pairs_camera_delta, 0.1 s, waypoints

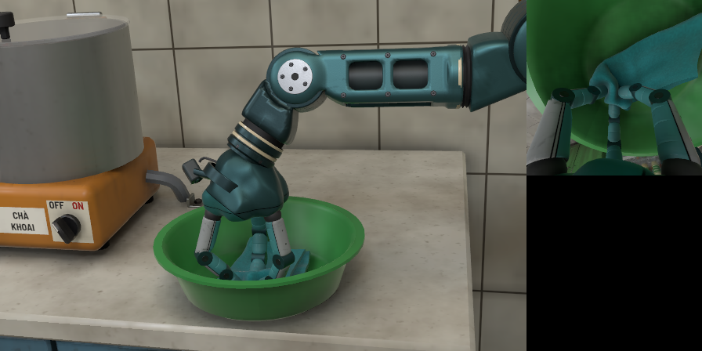R -12 124 877, 7 94 33, 96 -16 25, 19, tips 0 -20 149, 14 8 148, -15 8 149. Camera 449, -7 -94 -34

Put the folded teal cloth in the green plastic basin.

position x=-1 y=-16 z=-4 rotation rx=+0.0 ry=-0.1 rz=+0.0 grip=+7 thumb thumb_x=+0 thumb_y=-2 thumb_z=+2 index index_x=+3 index_y=+2 index_z=+2 middle middle_x=-3 middle_y=+2 middle_z=+2
